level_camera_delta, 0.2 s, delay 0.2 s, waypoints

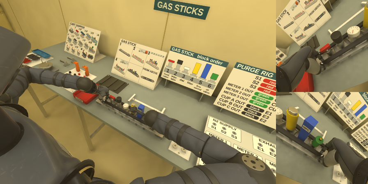R 133 625 424, 0 100 -1, 51 1 86, 3, tips 16 34 124, 16 59 125, 6 45 62, -10 43 56, -22 42 51. L -168 625 604, 0 100 0, -51 0 -86, 3, tips 15 -35 124, 16 -60 125, 7 -45 63, -10 -42 56, -22 -42 51. Base. Camera 1520, 5 66 75, 100 -8 0

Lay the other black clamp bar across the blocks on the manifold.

R500499500500501500505t500497500i500504500m500500500r500500500l501499500 L500501499500501500503t500501500i500497500m500500500r500500500l501501501 B499500499
